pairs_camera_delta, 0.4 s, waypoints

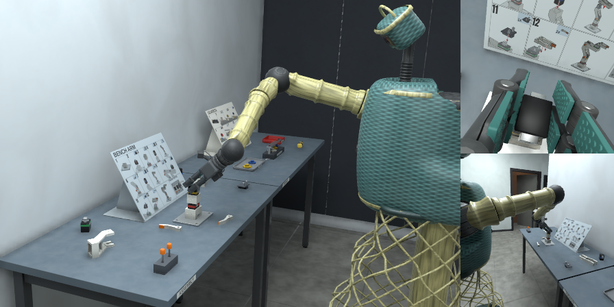R -151 124 2004, -70 58 42, 36 -23 91, 29. Base. Camera 764, 3 -97 -25

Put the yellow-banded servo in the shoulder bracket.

position x=-3 y=+11 z=+4 rotation rx=+0.0 ry=+0.0 rz=+0.0 grip=-29 | base forward=+0 left=+0 turn_left=+0.0
